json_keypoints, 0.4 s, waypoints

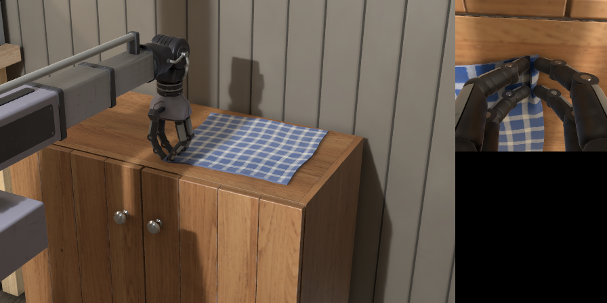R 84 743 817, 0 0 -100, -100 -6 0, 4, tips 18 -9 147, 18 11 148, -18 9 148, -18 -9 147. Camera 922 -651 1568, -40 81 -42, 89 45 1
{"arm": {"points": [84.3, 743.0, 936.6, 95.9, 744.1, 816.5, 72.1, 742.6, 816.6], "thumb": [18.4, -9.0, 146.8], "index": [18.4, 10.9, 147.7], "middle": [-18.4, 9.3, 147.5], "ring": [-18.4, -8.9, 146.6]}}

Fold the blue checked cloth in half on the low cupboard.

{"arm": {"points": [99.1, 743.9, 937.0, 95.8, 743.9, 816.6, 76.0, 742.6, 818.8], "thumb": [18.4, -5.6, 146.4], "index": [18.4, 4.9, 146.3], "middle": [-18.4, 3.7, 146.0], "ring": [-18.4, -2.5, 146.5]}}
